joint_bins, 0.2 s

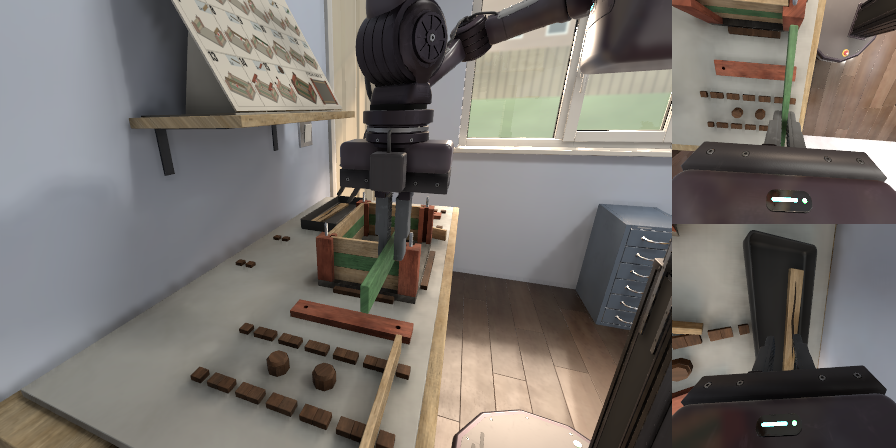R joints 80 22 -119 72 -33 -20 40, 637 -113 85, 50 6 -86, 85 14 51, 26. L joints 93 85 -114 118 -71 -10 36, 346 376 171, 0 0 -100, -100 -8 0, 7. Torso joints 942. Camera 251 702 323, 43 -83 -34, -89 -45 -3

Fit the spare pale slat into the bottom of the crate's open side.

138 131 122 141 119 142 119 60 127 128 127 127 129 128 128 0 129
